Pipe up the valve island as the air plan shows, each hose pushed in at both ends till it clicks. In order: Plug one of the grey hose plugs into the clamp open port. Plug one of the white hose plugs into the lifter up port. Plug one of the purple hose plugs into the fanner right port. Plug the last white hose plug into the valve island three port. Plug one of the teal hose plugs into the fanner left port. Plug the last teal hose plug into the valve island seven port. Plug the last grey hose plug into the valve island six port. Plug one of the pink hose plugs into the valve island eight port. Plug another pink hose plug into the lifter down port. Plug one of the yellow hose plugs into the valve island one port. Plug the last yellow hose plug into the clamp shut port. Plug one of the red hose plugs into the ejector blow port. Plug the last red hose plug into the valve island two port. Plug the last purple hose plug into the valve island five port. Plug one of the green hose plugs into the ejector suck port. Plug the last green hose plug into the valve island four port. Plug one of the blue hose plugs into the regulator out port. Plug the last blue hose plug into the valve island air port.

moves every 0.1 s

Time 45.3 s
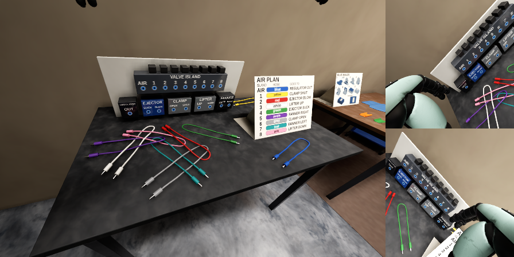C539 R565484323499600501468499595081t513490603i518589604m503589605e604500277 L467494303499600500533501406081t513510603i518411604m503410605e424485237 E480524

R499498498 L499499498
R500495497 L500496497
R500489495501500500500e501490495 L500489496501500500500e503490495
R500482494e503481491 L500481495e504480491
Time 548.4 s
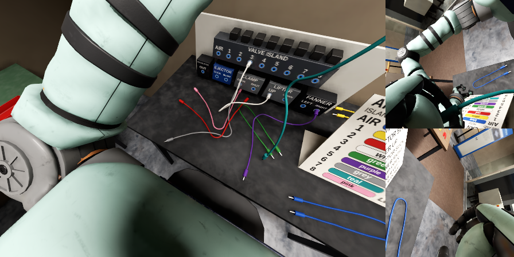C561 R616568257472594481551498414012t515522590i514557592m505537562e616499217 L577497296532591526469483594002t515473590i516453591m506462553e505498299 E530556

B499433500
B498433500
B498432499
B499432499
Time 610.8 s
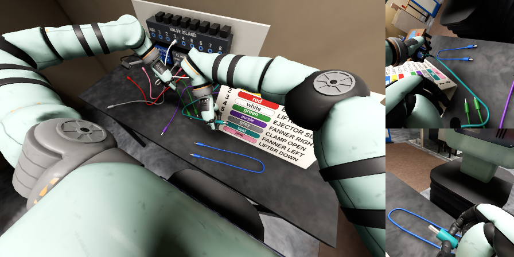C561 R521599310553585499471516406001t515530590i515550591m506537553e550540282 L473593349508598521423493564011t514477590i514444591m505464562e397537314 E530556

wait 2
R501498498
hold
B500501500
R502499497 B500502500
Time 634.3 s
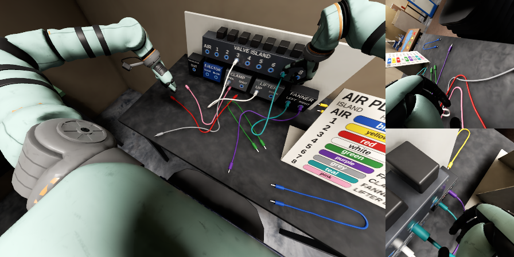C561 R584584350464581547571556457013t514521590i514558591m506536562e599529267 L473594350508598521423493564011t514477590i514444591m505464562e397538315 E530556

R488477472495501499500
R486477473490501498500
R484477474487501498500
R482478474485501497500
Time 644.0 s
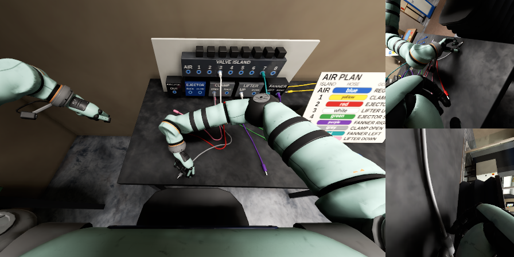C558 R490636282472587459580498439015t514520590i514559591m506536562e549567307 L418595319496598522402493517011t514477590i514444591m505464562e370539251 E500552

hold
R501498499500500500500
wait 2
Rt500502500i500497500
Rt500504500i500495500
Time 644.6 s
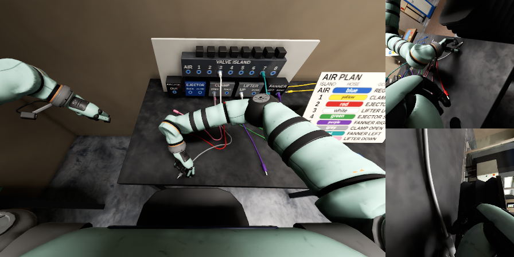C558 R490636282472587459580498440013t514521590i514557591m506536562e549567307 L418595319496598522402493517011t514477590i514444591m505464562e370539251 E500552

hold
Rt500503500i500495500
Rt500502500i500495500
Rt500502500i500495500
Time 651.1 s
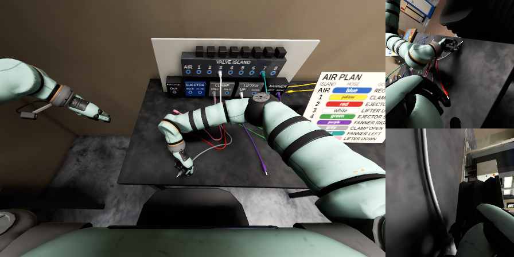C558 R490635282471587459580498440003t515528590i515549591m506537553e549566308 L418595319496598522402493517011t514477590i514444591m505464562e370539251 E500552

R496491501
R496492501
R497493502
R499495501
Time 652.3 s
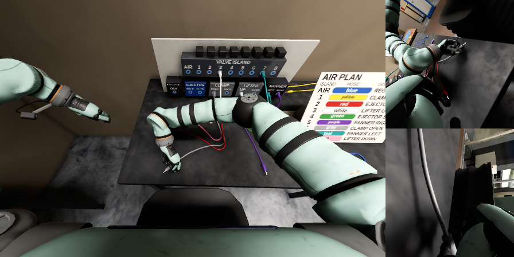C558 R476630285466585460575498434003t515528590i515549591m506537553e540566306 L418595319496598522402492517011t514477590i514444591m505464562e370539251 E500552

R473493505498507503500t501510496i502491496
R474491506498508504500t501511495i502490495
R475489509498509504500t501513493i502488493
R479485512497511504500t502514492i502487492
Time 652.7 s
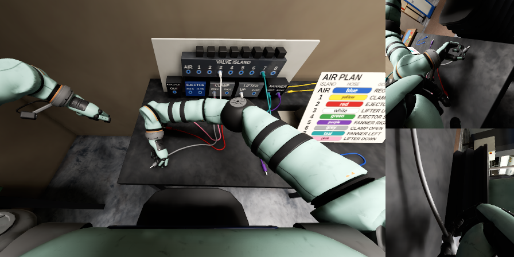C558 R463626289457582461566499425002t514529590i519549591m506537553e532566303 L418595319496598522402492517011t514477590i514444591m505464562e370539251 E500552

R484482513497513505500t502515492i501486491
R493481513499513507500i499486491
R500480512501514509500
R504477513502514510500t504515492
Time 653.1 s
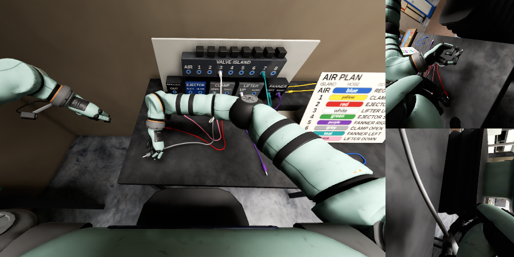C558 R460619295444577469551503414002t513529589i516549591m506537553e539566305 L419595319496598522402493517011t514477590i514444591m505464562e370539251 E500552

R505474513502514510500
R506473513502513509500
R507473512501512508500
R506476511501510507500
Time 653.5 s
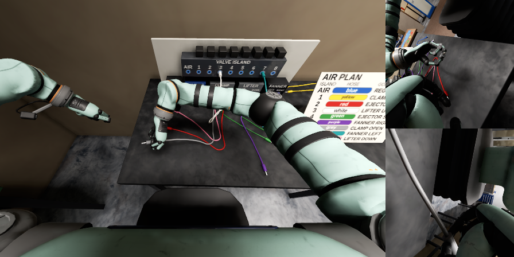C558 R461606303428568486530512405002t514529589i516549591m506537553e553566308 L418595319496598522402493517011t514477590i514444591m505464562e370539251 E500552

R506480509501508506500
R506483507501506504500
R505487504501504503500t503511495i502489494m500501500
R503493502500502502500t502506498i501493497m500501499
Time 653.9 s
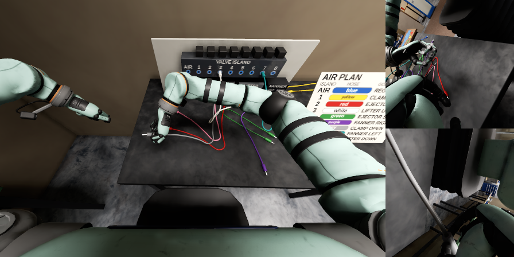C558 R463600306423564494521515403002t515529590i517549591m506538553e560566309 L418595319496598522402493517011t514477590i514444591m505464562e369539251 E500552

Ri500494497
hold
hold
hold
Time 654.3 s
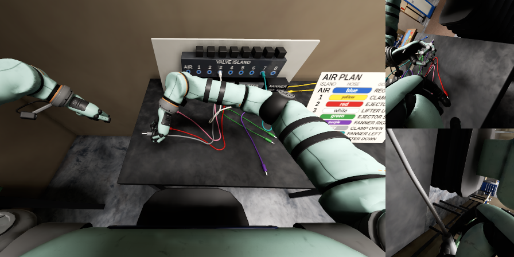C558 R463600306423563493521515403003t515528590i515549592m506538552e560566309 L418595319496598522402493517011t514477590i514444591m505464562e370539251 E500552

R504494501502504501500e506503499
R507488504504508502500e514502499
R510484507506512502500e521498500
R513482509508515503500e525497499
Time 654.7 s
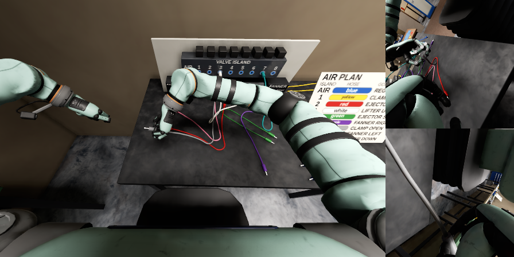C558 R465596309422562506509521403003t515528590i515549592m506538552e566566308 L418595319496598522402493517011t514477590i514444591m505464562e370539251 E500552

R514481509509515503500m500500501
R514481509508515503500
R514483508508515503500
R515483508508515503500
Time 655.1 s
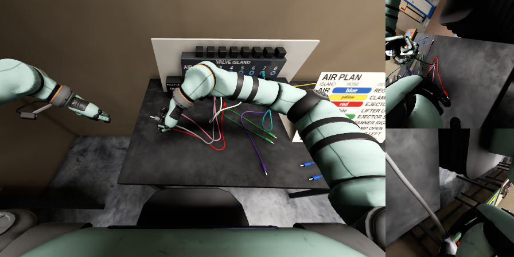C558 R472587316424555536482535408003t515528590i515549592m506538553e577564307 L418595319496598522402493517011t514477590i514444591m505464562e369539251 E500552

R516483509508515504500
R517485509508515503500
R517486508508516503500
R517486508509516503500
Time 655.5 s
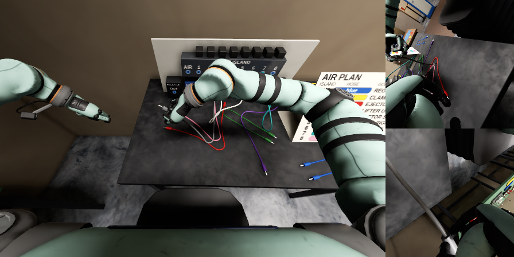C558 R479580321434545560459544421003t515528590i515549592m506538553e587561305 L418595319496598522402493517011t514477590i514444591m505464562e369539251 E500552

R517487509509515503500
R517488509508515503500
R518489509507516501500
R518488509507517500500
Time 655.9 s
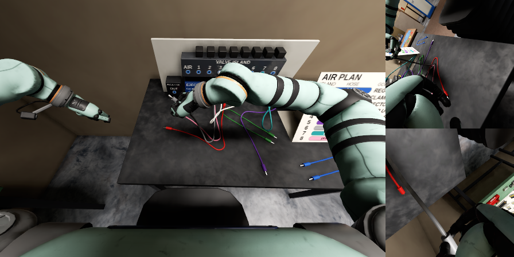C558 R488575327449535579440552439003t516528590i515549592m506538553e593559303 L418595319496598522402493517011t514477590i514444591m505464562e369539251 E500552

R518487509506517498500i501493496
R519488508504517497500t501509496i502491495
R521488508504517497500t500511495i502490494
R522488508504517496500t501513493i503488493
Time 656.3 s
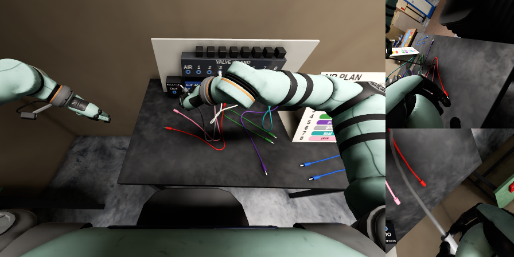C558 R497570332473530591429558460003t515528590i515549591m506538553e595554303 L418595319496598522402493517011t514477590i514444591m505464562e369539251 E500552

R522489508504518496500t501514493i503487492
R523490509504518496500t501515492i503486491
R524490509504517496500
R524492508504517496500e501466499
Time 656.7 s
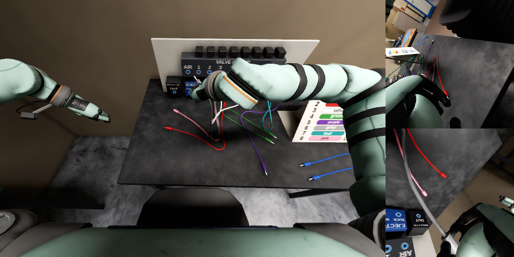C558 R508566336500525597425564483002t515529590i516549591m506538553e595546303 L418595319496598522402493517011t514477590i514444591m505464562e369539251 E500552

R525494508504518496500e499445496
R526494510504518496500e496442493
R528496511502517496500e497459492
R529498512499516496500e499477493
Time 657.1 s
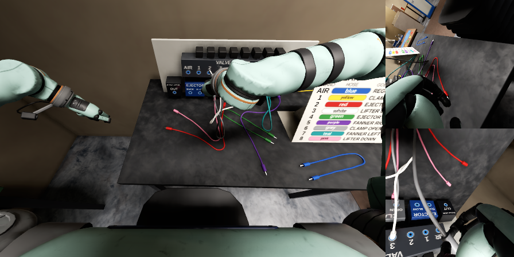C558 R521564342527520594427568506002t515529590i516549591m506538553e595525301 L418595319496598522402493517011t514477590i514444591m505464562e370539251 E500552

R531500512497515495500
R533502512495515495500
R534501513495514496500
R534504512495513496500
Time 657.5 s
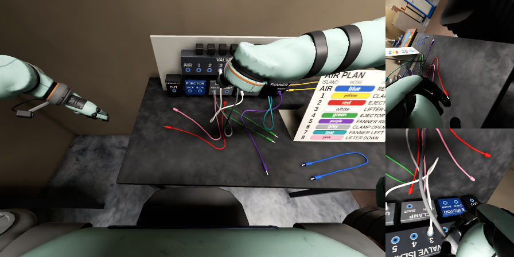C558 R535564346546523586434573516002t515529590i516549591m506538553e598520296 L418593318496598522402493517011t514477590i514444591m505464562e369538250 E500552

R533506512495513496500
R532508513495513496500
R531508515494513496500
R530509515494512496500e499500501
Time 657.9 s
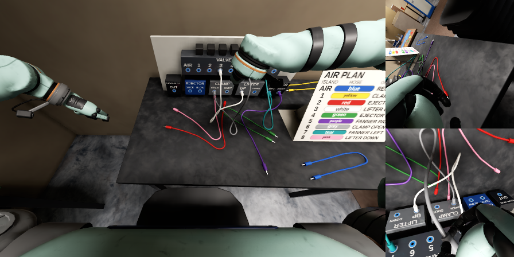C558 R551569353565527571443580522002t515529590i516549591m506538553e601521296 L418594319496598522402493517011t514477590i514444591m505464562e369538251 E500552

R530512515493509497500
R529515514491506498500
R527519513490504498500
R525519514490503498500t502513493i503487492
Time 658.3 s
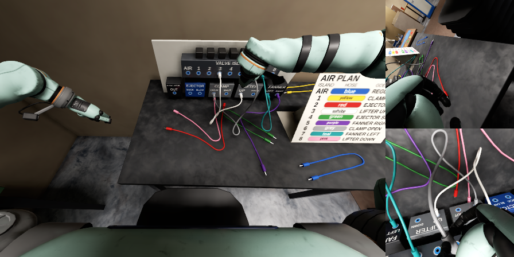C558 R564579361573533560449584516002t515529590i516549591m506538553e603526296 L418596320496598522402492517011t514477590i514444591m505464562e369540252 E500552

R523522516490503498500i503486491
R520523517491504499500t502514492
R514521516491504499500
R509518516491502499500
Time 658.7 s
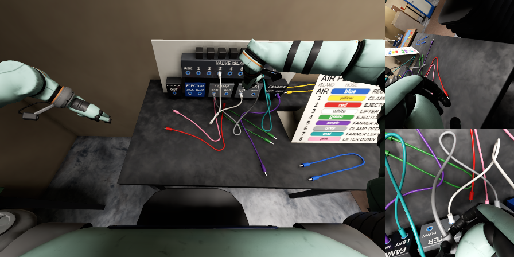C558 R572590368577540550451587505002t516529590i515549591m506538553e600532299 L418596319496598522402492517011t514477590i514444591m505464562e369539251 E500552

R505513514493501500500
R503509511495501500500
R501503506
R500499501500500500500t501513494i503487492
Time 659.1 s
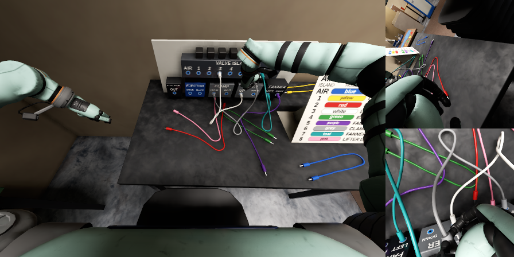C558 R572594373577543547451587500002t516529590i515549591m506538553e596535302 L418596319496598522402492517011t514477590i514444591m505464562e369539251 E500552

R501498498t500508496i502491495m500500499
Rt499505498i501493497
hold
hold
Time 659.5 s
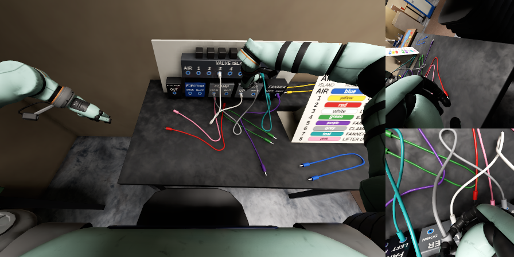C558 R573593373577543547451587501003t515528590i515549591m506538552e596535302 L418596319496598522402492517011t514477590i514444591m505464562e369539251 E500552

Rm500500501
hold
hold
hold
